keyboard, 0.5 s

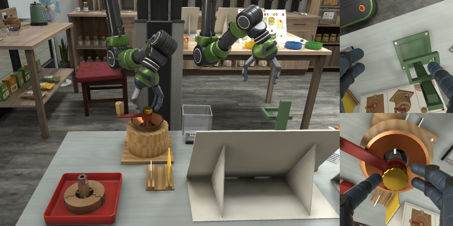R -75 435 958, 0 100 0, 82 0 57, 42, tips 0 -30 146, 12 29 147, -12 29 146. L 356 357 1078, -1 100 0, 94 1 -35, 92, tips 0 55 146, 12 -54 147, -12 -54 147. Base. Camera 1356, 1 43 90, 100 -1 0

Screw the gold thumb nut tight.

R> q38 x1
